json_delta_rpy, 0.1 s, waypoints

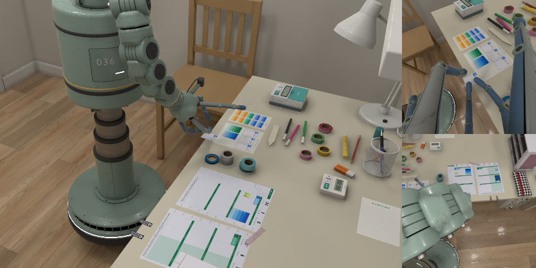R 351 265 55, -25 64 -72, 68 -42 -60, 24, tips 0 -18 191, 133 -43 170, 11 15 191, -11 15 191, -133 -43 170. Camera 1366 -188 807, -75 32 -58, 36 93 4

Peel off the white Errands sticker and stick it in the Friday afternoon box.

{"arm": {"position": {"x": -3.5, "y": -4.2, "z": 0.3}, "rotation": {"roll": 4.8, "pitch": 6.3, "yaw": -12.2}, "thumb": {"thumb_x": 0.0, "thumb_y": 0.2, "thumb_z": -0.1}, "index": {"index_x": 0.1, "index_y": -0.4, "index_z": -0.3}, "middle": {"middle_x": 0.1, "middle_y": -0.5, "middle_z": -0.1}, "ring": {"ring_x": -0.3, "ring_y": 0.6, "ring_z": 0.0}, "little": {"little_x": 0.0, "little_y": 0.0, "little_z": -1.0}}}
